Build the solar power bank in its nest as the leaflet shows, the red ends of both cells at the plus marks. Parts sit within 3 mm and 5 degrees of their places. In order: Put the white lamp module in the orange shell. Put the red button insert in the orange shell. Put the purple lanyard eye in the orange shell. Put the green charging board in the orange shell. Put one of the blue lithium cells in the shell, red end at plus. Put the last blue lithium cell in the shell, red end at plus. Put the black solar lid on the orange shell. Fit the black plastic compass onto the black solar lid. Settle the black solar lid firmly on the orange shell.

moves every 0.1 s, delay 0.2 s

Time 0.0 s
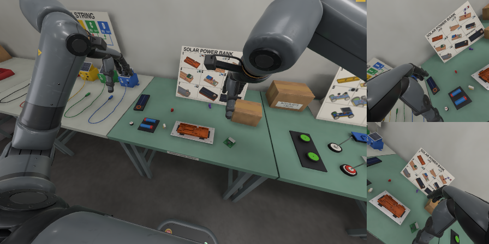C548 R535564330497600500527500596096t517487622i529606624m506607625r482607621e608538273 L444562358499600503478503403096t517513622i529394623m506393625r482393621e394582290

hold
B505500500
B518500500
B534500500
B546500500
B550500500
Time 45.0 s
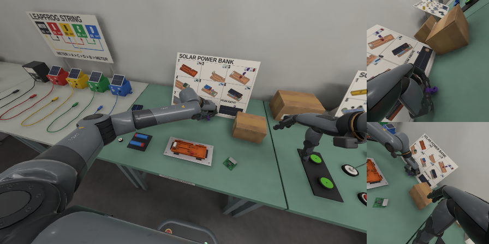C548 R586588311497600499493500600096t517487622i529606623m506607625r482607621e619532202 L535630376510597521410518461001t517468607i525444609m506456568r487460560e431581314

L497486493500508500500
L496486492500511500500m500499498r500499499
L495488491500514500500
L494491491499517500500
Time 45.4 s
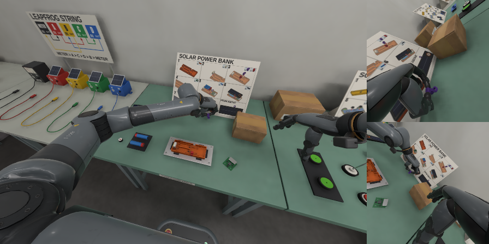C548 R586588311497600499493500600096t517487622i529606623m506607625r482607621e619532202 L534624374511597521408518466001t517468607i525444609m506456565r487459558e428578315

L494495490499518500500
L495498490499519500500
L495500490499519500500
L494500490500518500500
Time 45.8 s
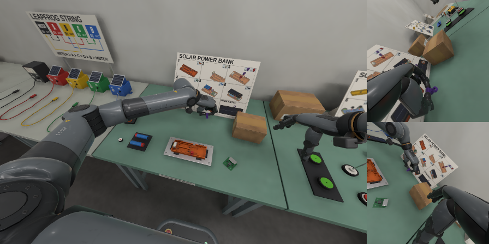C548 R586588311497600499493500600096t517487622i529606623m506607625r482607621e619532202 L531620369516597517402518489001t517468607i525444609m506455564r487458557e425573316

L494500489500518500500
L494500490499518500500e505497502
L495500490499519501500
L496499490500519501500
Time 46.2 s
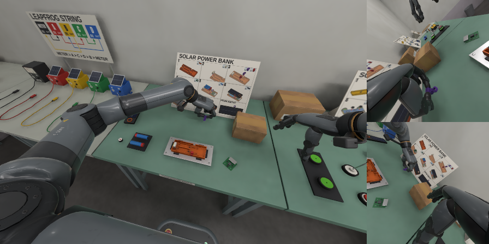C548 R586588311497600499493500600096t517487622i529606623m506607625r482607621e619532202 L528620364520597513403518516001t517468607i525444609m506455564r487458557e425573316

L496500489499519500500
L495500490499518500500
L495500490500518500500
L494499490500518501500
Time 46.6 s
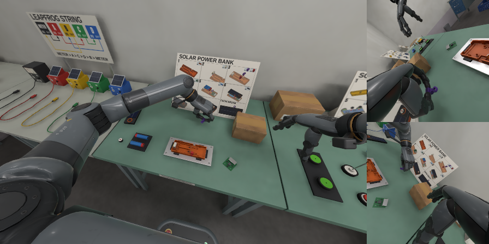C548 R586589311497600499493500600096t517487622i529606623m506607625r482607621e619532202 L525621359523597506411518543001t517468607i525444609m506455564r487458557e428573317

L495499490500518501500
L495500490499518500500
L495501489499519500500
L495500490500519501500
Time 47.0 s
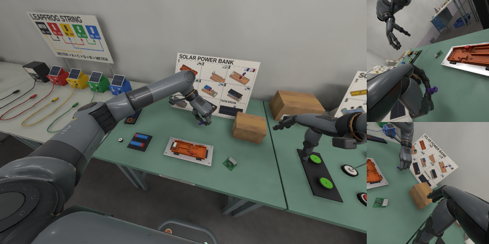C548 R586589311497600499493500600096t517487622i529606623m506607625r482607621e619532202 L522621356523597500424518563001t517468607i525444609m506455564r487458557e433573318

L495500490500518501500
L495500489500518501500
L496500489500518501500e512495503
L496500490500518501500
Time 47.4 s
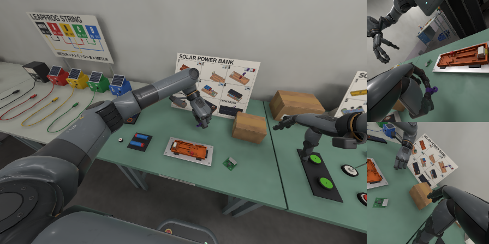C548 R586589311497600499493500600096t517487622i529606623m506607625r482607621e619532202 L519621351522597493447518583001t517468607i525444609m506455564r487458557e438572319

L495500490500518500500
L495500490499518500500
L495500490500518501500
L496500490500519501500
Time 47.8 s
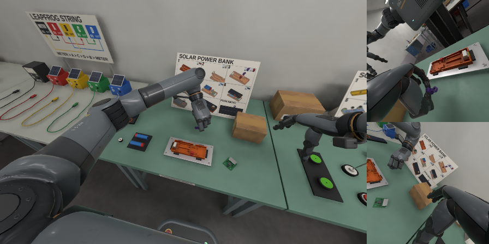C548 R586589311497600499493500600096t517487622i529606623m506607625r482607621e619532202 L516621347519597488472517594001t517468607i525444609m506455564r487458557e443571319

L496500489500519500500e509494502
L496500489500518500500e507489503
L495499490500518501500e507487503
L495499490500518501500e508486503
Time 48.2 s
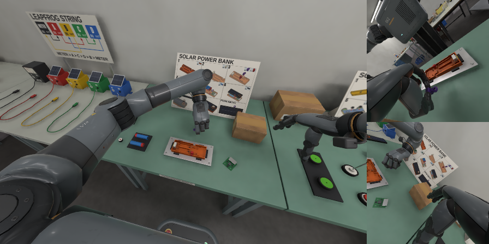C548 R586589311497600499493500600096t517487622i529606623m506607625r482607621e619532202 L514621344515597483496518598001t517468607i525444609m506455564r487458557e447569320

L495500489500518500500e507487503
L495499489500518500500t500495499r500499499e506486503
L496500489500518500500e506486502
L496500489500518501500e507486502
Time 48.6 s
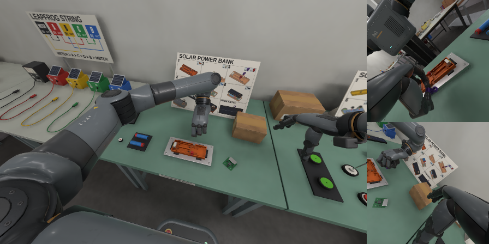C548 R586589311497600499493500600096t517487622i529606623m506607625r482607621e619532202 L511621339509597480526517595001t517467607i525444609m506455564r487458557e450564321

L496499489500519501500e506486501
L495499490500519500500e505486501
L495499489500518500500e505484501
L495500489500518500500e506484500
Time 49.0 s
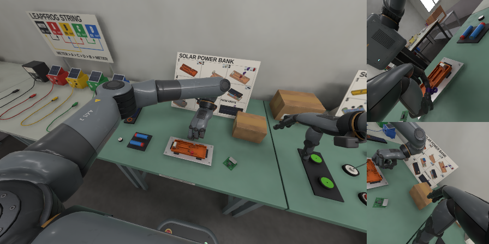C548 R586588311497600499493500600096t517487622i529606623m506607625r482607621e619532202 L509620336503598478548517586001t516467607i525444609m506455564r486457556e452557322

Re500499500 L496500490500518500500e507483500
L497500490500518500500e508482500
L496501491500518501500e508485499
L497498493501518500500e509482499
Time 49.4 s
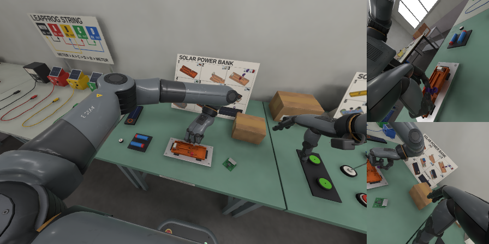C548 R586590311497600499493500600096t517487622i529606623m506607625r482607621e619532202 L507621332498598478570517570001t516467607i525444609m506455564r486457556e455552322

L498501494500518500500e509486498
L499500497500518500500
L500502498500518500500
L500504499500519500500
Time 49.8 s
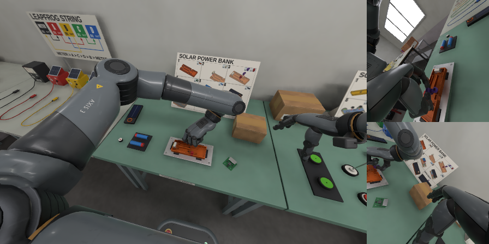C548 R586589311497600499493500600096t517487622i529606623m506607625r482607621e619532202 L506620330491598480588517545001t516467607i525444609m506455564r486457556e458543322

L500505500501518500500e507494498
L500505500501516500500e510488497
L501504499500513500500e509489497
L501504499500510500500
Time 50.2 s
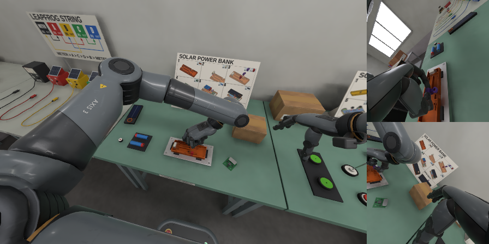C548 R586589311497600499493500600096t517487622i529606623m506607625r482607621e619532202 L507622330486598484597517519001t516467607i525444609m506455564r486457556e461542321

L500504500500507500500
hold
L499502500
L500501500
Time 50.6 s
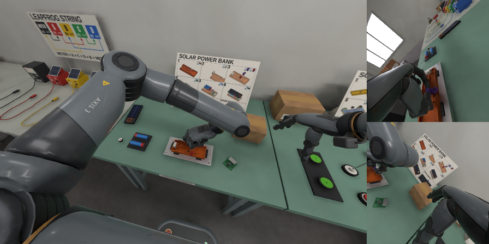C548 R586588311497600499493500600096t517487622i529606623m506607625r482607621e619532202 L507624330484598486598517504001t516467607i525444609m506455564r486457556e463540321

hold
hold
hold
L500500500501499500500
L501500499501498502500
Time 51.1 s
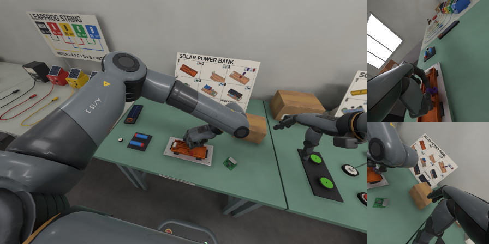C548 R586589311497600499493500600096t517487622i529606623m506607625r482607621e619532202 L507624330483598486598517503001t516467607i525444609m506455564r486457556e463540321

L501500499501497503500
L501501500
hold
L500501500
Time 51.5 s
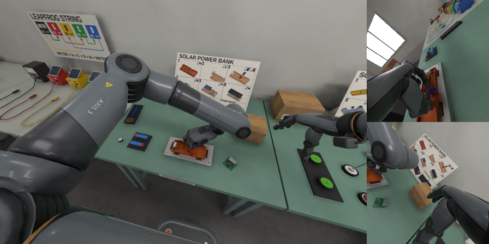C548 R586588311497600499493500600096t517487622i529606623m506607625r482607621e619532202 L507624330482597487598519506001t516467607i525444609m506455564r486457556e465540320

L499502500
hold
L500502500
L500502500
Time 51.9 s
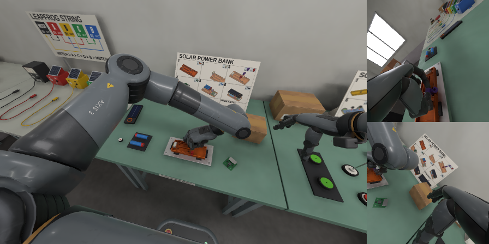C548 R586588311497600499493500600096t517487622i529606623m506607625r482607621e619532202 L507625330481597487598520507001t516467607i525444609m506455564r486457556e465541320

L500502500
L500501500
L500502500
hold
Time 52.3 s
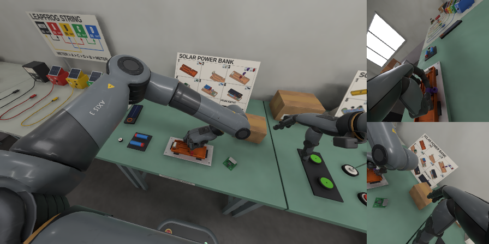C548 R586588311497600499493500600096t517487622i529606623m506607625r482607621e619532202 L508626330481597487598520507001t516467607i525444609m506455564r486457556e465541320

L500500500
hold
hold
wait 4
L499500500499500498500t502495498
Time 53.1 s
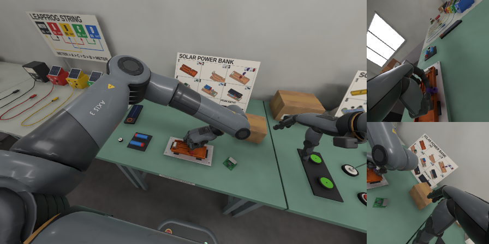C548 R586588311497600499493500600096t517487622i529606623m506607625r482607621e619532202 L508626330481597487598520507001t516467607i525444609m506455564r486457556e465542320

L499500500499500496500
L498500501499500496500
L498500501499500496500
L499501500499499497500
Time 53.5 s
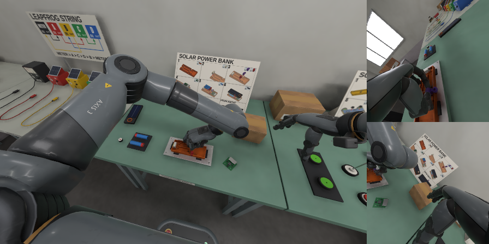C548 R586589311497600499493500600096t517487622i529606623m506607625r482607621e619532202 L507626330485598486599516506001t516467607i525444609m506455564r486457556e463541321

L500500500500500500500
hold
hold
hold
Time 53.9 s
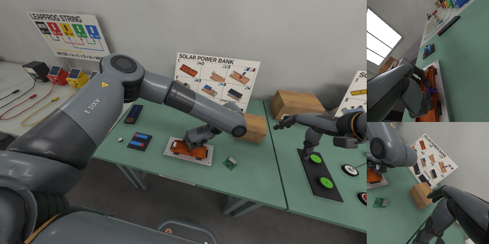C548 R586588311497600499493500600096t517487622i529606623m506607625r482607621e619532202 L507626330488598485599513507001t516467607i525444609m506455564r486457556e461541321

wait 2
L499500500499499499500
hold
L499500500500500499500
L499501500500500499500
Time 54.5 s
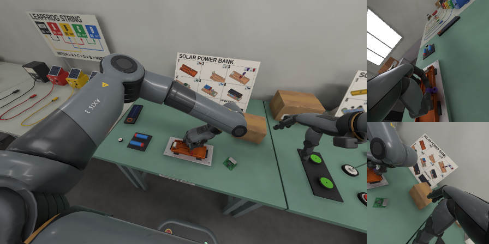C548 R586589311497600499493500600096t517487622i529606623m506607625r482607621e619532202 L507626330488598485599513507001t516467607i525444609m506455564r486457556e461541321

hold
L499501500499500498500
L499501500
L499502500
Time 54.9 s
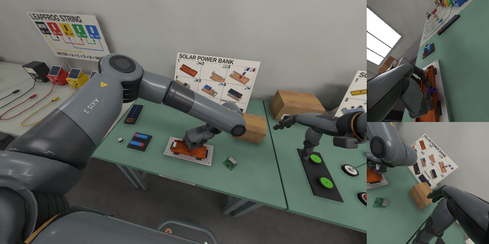C548 R586589311497600499493500600096t517487622i529606623m506607625r482607621e619532202 L507626330489598485599512507001t516467607i525444609m506455564r486457556e461541321

L499500500
hold
hold
hold
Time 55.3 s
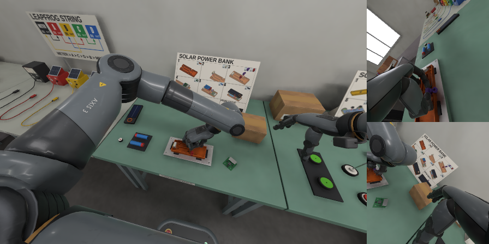C548 R586589311497600499493500600096t517487622i529606623m506607625r482607621e619532202 L507627330491598484599511507001t516467607i525445609m506455564r486457556e460541321

hold
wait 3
L500500500
hold
L500501500
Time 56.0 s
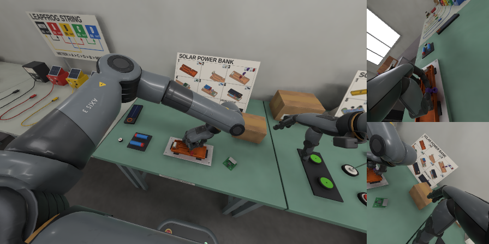C548 R586589311497600499493500600096t517487622i529606623m506607625r482607621e619532202 L507627330490598484599511507001t516467607i525445609m506455564r486457556e460541321

hold
L500502500
hold
L500500500
hold
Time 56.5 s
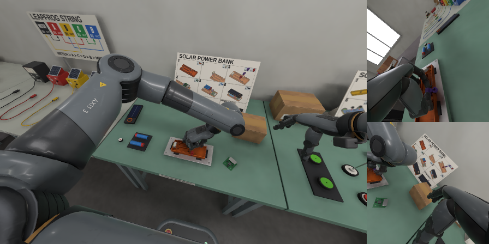C548 R586588311497600499493500600096t517487622i529606623m506607625r482607621e619532202 L507627330490598484599511507001t516467607i525444609m506455564r486457556e460542321

hold
hold
hold
hold
Lt502496498i500504498
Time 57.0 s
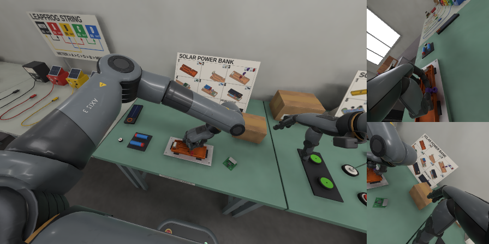C548 R586588311497600499493500600096t517487622i529606623m506607625r482607621e619532202 L507627330491598484599511507001t516467607i525444609m506455564r486457556e460541321

L500500499501500500500t501498499i500501499
Lt500501500i500499500
L499500500i500499500
Lt500502500i500498500
Lt500503500i500497500
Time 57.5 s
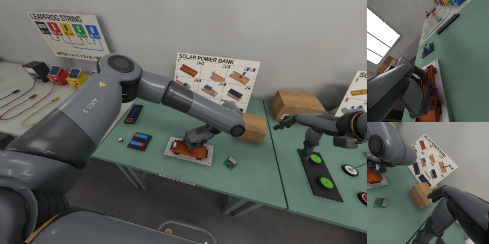C548 R586588311497600499493500600096t517487622i529606623m506607625r482607621e619532202 L507627330491598485599511507002t517467607i525444609m506455564r486457556e460541321

Lt500506501i501494500m500500501r500500501
Lt501506501i501494500m500501505r500501505
Lt501506501m500502507r500503506
Lm500501507r500502507
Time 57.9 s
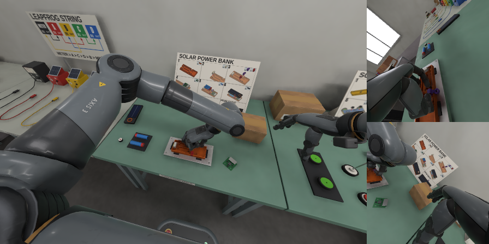C548 R586588311497600499493500600096t517487622i529606623m506607625r482607621e619532202 L507626330491598485599511507008t516471607i525439609m506455564r486457557e460541321

Lt502504501m500500506r500501505
Lt502503501m500499504r500500504
Lt502502501
hold
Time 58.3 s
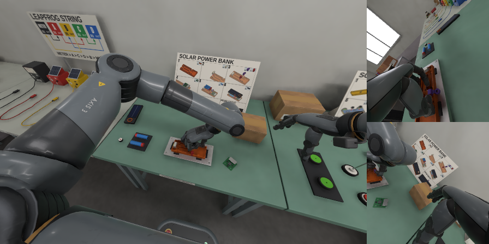C547 R586588311497600499493500600096t517487622i529606623m506607625r482607621e619532202 L507626330491598485599510507011t516474607i526436609m506457572r487460564e460541322

L501501501r500500501
L501500501
L500498500
L500496500
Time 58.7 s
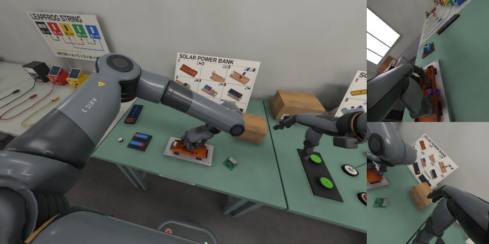C547 R586588311497600499493500600096t517487622i529606623m506607625r482607621e619532202 L507626330491598485599510507012t517474607i526436609m506456574r487460566e459541322

L500494500t500500501
L500493500t499497500
L500494500t499496500
L500496500
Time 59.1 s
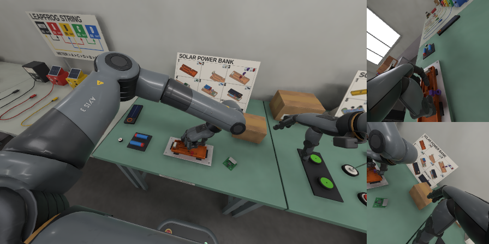C548 R586588311497600499493500600096t517487622i529606623m506607625r482607621e619532202 L507624330491598485599510507013t518475608i526436609m506456574r487460567e459540321

L500497500
hold
hold
hold
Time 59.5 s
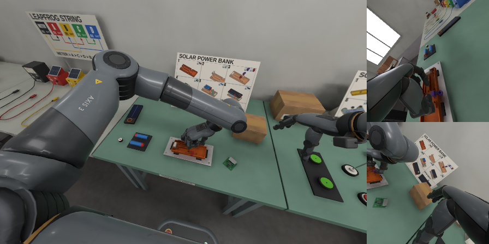C548 R586588311497600499493500600096t517487622i529606623m506607625r482607621e619532202 L507623330491598485599511507009t517472608i526436609m506456574r487460567e459539321

L499499500
L499498500500499500500
L500497500500496500500
L500496500500493499500
L501496499500490499500
L501496499501487500500
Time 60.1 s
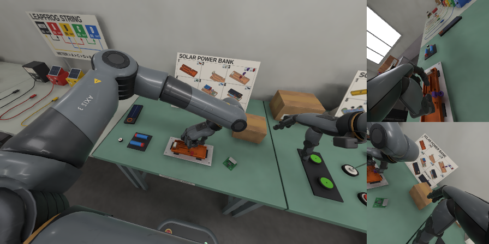C548 R586588311497600499493500600096t517487622i529606623m506607625r482607621e619532202 L507622330491598485599511509009t517472608i526436609m506456574r487460567e458539321

L503497499501484500500
L505498498501482500500e501499500
L508499497501481500500
L510500497501481500500t500504500i500496500
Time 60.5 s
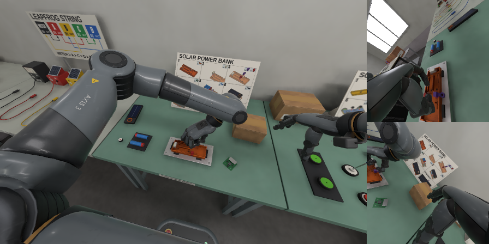C548 R586588311497600499493500600096t517487622i529606623m506607625r482607621e619532202 L507620330494599485596510525009t517472608i526436609m506456574r487460567e457539322

L511500496501482499500t500509500i501491500
L511499497501482499500t500510501i501490500
L511500496501481500500e502500499
L512500496501481500500t500503500
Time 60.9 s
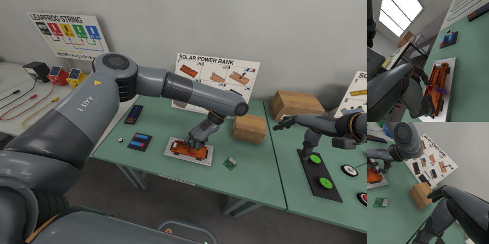C548 R586589311497600499493500600096t517487622i529606623m506607625r482607621e619532202 L511620327499599485584509554015t517475608i526432609m506456574r487460567e458541322

L512499496501482500500t500501499
L512499496501482500500
L512500496501481500500
L512500496501481500500e499498500
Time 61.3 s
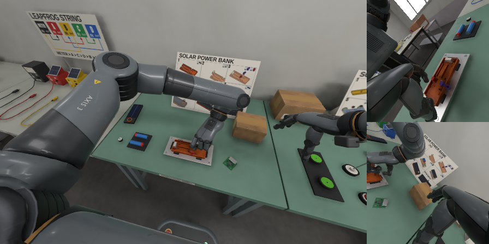C548 R586588311497600500493500600096t517487622i529606623m506607625r482607621e619532202 L516619325503599487566508575025t517482608i527425609m506456574r487460567e459540321

L512500496501482500500
L512500495500482500500
L512500496500481500500
L512500496501481500500
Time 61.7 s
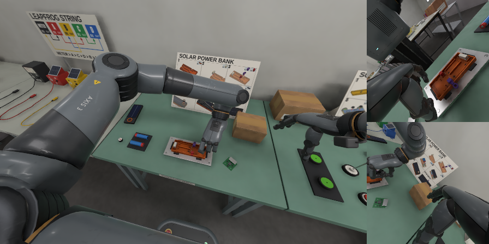C548 R586588311497600499493500600096t517487622i529606623m506607625r482607621e619532202 L521619322505599490542506591025t517482608i527425609m506456574r487460567e459540321

L512500496501482501500e497497500
L512500495500482501500
L512500496500481500500e497495500
L512500496501481500500
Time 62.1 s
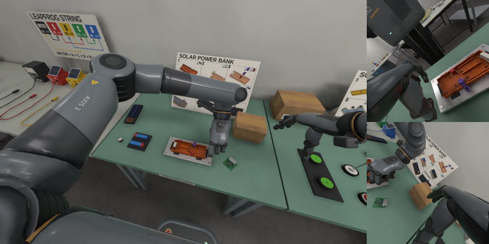C548 R586588311497600499493500600096t517487622i529606623m506607625r482607621e619532202 L526620320506600493515506599025t517482608i527425609m506456574r487460567e457541322

L512499496501482501500
L512499496500482501500
L512500496500481500500
L512500496500481500500e497492500
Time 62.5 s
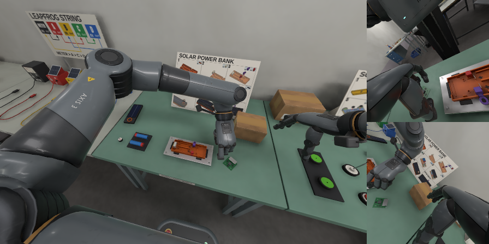C548 R586588311497600499493500600096t517487622i529606623m506607625r482607621e619532202 L531619317507600496490505599025t517482608i527425609m506456574r487460567e456538322

L512501496500482501500
L513502496500482501500
L512504496500481501500e496500500
L512505496500481500500
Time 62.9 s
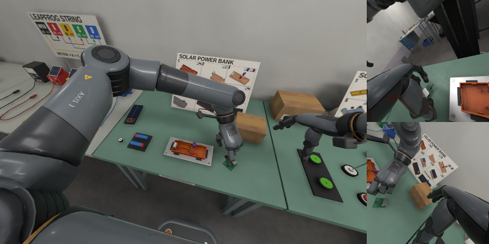C548 R586589311497600499493500600096t517487622i529606623m506607625r482607621e619532202 L538620315506600498460504591025t517482608i527425609m506456574r487460567e455536321

L512506496500482500500
L512506496500482501500
L512506496500485501500
L511506497500488500500
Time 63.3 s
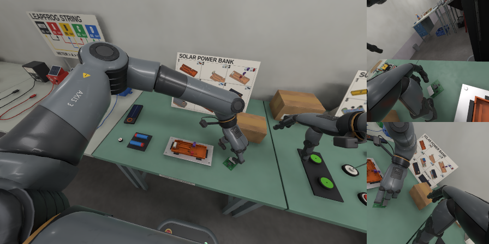C548 R586588311497600499493500600096t517487622i529606623m506607625r482607621e619532202 L544622312505600499436504576025t517482608i527425609m506456574r487460567e455535321

L508506497500492500500
L506506498500495500500
L504506499
L502506499
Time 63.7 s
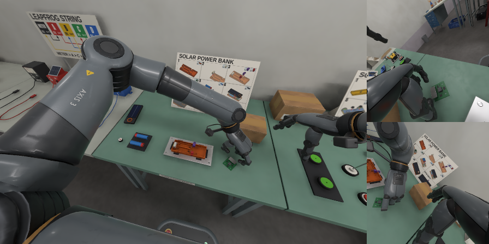C548 R586588311497600499493500600096t517487622i529606623m506607625r482607621e619532202 L549624311504600499423503564025t517482608i527425609m506456574r487460567e458532320

L501505499
L500503499
L500501500
L500500500
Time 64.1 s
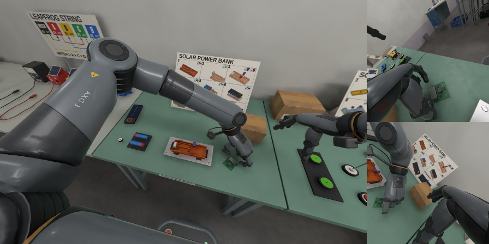C548 R586588311497600499493500600096t517487622i529606623m506607625r482607621e619532202 L551627310503600499421503562025t517482608i527425609m506456574r487460567e460534320

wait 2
L500501500t500499500i500501500
L499503500t500496499i500504499m500500499r500500498
L499505500500501500500t500499500i500501500m500500501r500501500
L499506500t500497499i500503499m500500499r500500499
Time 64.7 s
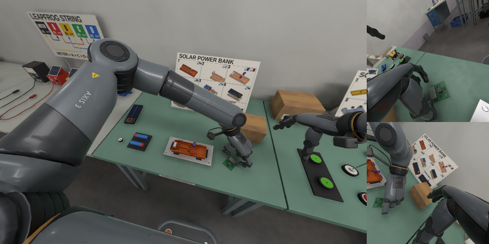C548 R586588311497600499493500600096t517487622i529606623m506607625r482607621e619532202 L551627310504600500421503562025t517482608i527425609m506456574r487460567e460534320

L500506500t500501500i500500501m500500501r500500501
L499506500500501500500
L499505500t500501501
hold
